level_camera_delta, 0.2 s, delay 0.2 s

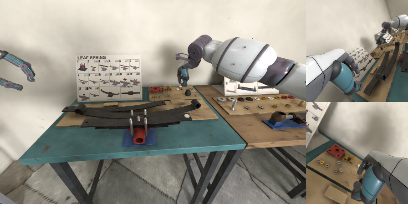R 178 287 685, 0 100 -1, -9 1 100, 14, tips 24 34 133, 26 82 135, 9 55 93. L -504 168 432, 38 89 24, -52 42 -74, 26, tips 21 -35 153, 30 -81 154, 6 -81 154. Base. Head -4 31. Camera 401, 0 52 86, 100 0 0

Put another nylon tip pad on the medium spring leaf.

R510524582502500500499t500500500i500500500m500500500 L500500500500500500501t500500500i500500500m500499500 B500500500
